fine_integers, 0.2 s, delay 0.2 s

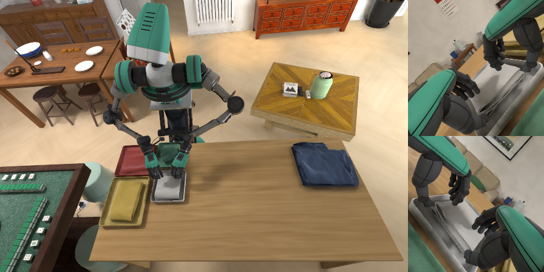R 481 -45 57, 32 14 -94, 86 38 35, 41, tips 15 19 124, 21 74 125, 4 75 125, -13 75 121, -27 77 109. L 484 60 58, 31 -14 -94, -86 38 -34, 41, tips 15 -19 124, 21 -74 125, 4 -74 125, -12 -75 121, -27 -77 109. Base. Camera 1030 323 1108, -61 -8 -79, -1 100 -9
48114,-4542,5714,15945,24446,4362,4081,1495,1876,12404,2124,7440,12508,388,7474,12522,-1254,7463,12134,-2702,7653,10922,48394,6012,5829,-15861,24515,-4348,4061,1496,-1874,12397,2059,-7440,12545,416,-7430,12525,-1225,-7517,12145,-2713,-7701,10918,0,0,0

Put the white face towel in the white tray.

48143,-4553,5964,15941,24451,4359,4110,1479,1886,12426,2127,7432,12506,425,7527,12482,-1249,7462,12121,-2707,7668,10922,48376,6027,6087,-15858,24518,-4341,4043,1505,-1865,12402,2055,-7435,12547,428,-7464,12508,-1221,-7521,12141,-2705,-7706,10915,5,-11,1
